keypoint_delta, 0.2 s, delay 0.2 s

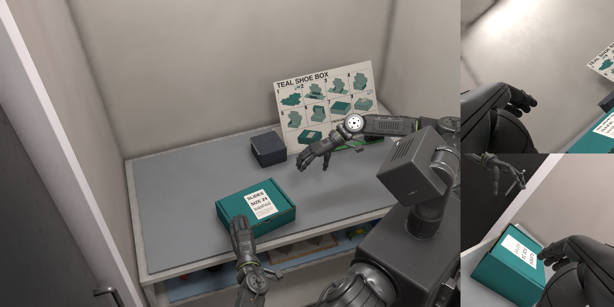R 193 1040 1053, -34 93 -16, -88 -38 -30, 81, tips 12 -10 103, 18 89 104, 3 90 105, -11 90 102, -24 88 86. L -46 1023 781, -12 59 80, 9 81 -59, 81, tips 12 11 103, 18 -89 104, 3 -90 105, -11 -90 102, -24 -88 86. Base. Camera 1203, -6 67 74, 100 9 0

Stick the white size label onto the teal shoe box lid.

done
